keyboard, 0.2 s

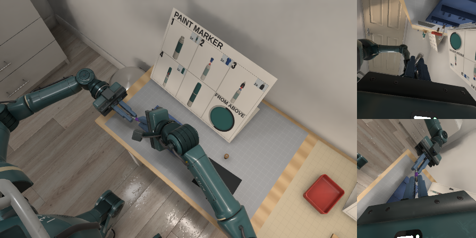R -111 716 307, -58 64 50, -12 -68 73, 8. L -160 767 347, 76 9 -64, 64 0 77, 10. Base. Camera 898, 0 91 40, 100 0 0

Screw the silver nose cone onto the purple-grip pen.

R> k13 e15 j11 x8 L> x9
